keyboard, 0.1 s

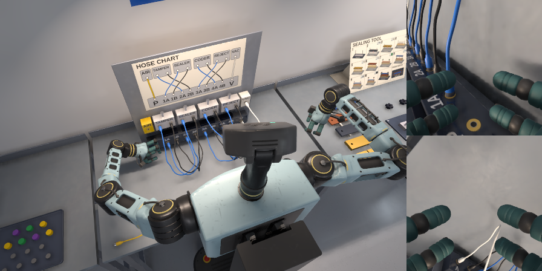R 448 894 702, -14 99 5, -36 0 -93, 40, tips 19 -28 112, 19 28 113, -19 28 112, -19 -28 112. L -255 1046 687, 76 58 29, -55 82 -18, 30, tips 19 23 109, 19 -23 110, -19 -23 109, -19 23 109. Base. Camera 1115, -3 80 60, 100 4 0

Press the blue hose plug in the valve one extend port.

R> x1 L> d9 f1 w3 x2 thumb 0 3 1 index 0 -4 2 middle 0 -6 3 ring 0 6 3
